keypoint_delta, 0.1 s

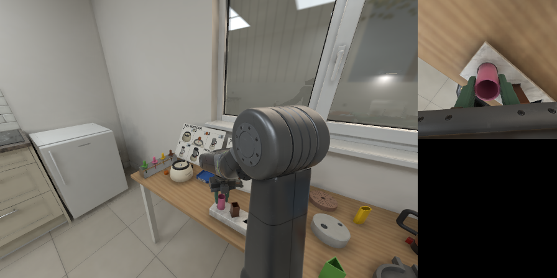R 59 508 501, 0 100 1, 98 0 18, 36. Base. Camera 595, 0 37 93, 100 0 0

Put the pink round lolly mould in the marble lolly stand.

R500506500511499501491499498 B500500500
